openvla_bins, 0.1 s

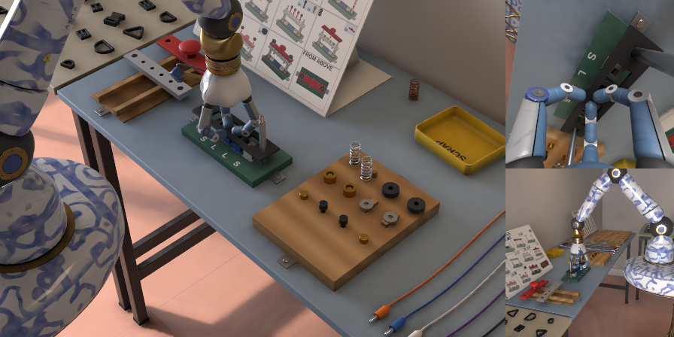R -43 -64 1475, 4 74 67, 75 -46 46, 12, tips 0 -15 132, 10 8 133, -10 8 132. Base. Camera 988, -5 -74 -67

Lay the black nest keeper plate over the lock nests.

128 129 129 128 128 128 0 128 128 128 128 128 128 128 128 128 128 128 128
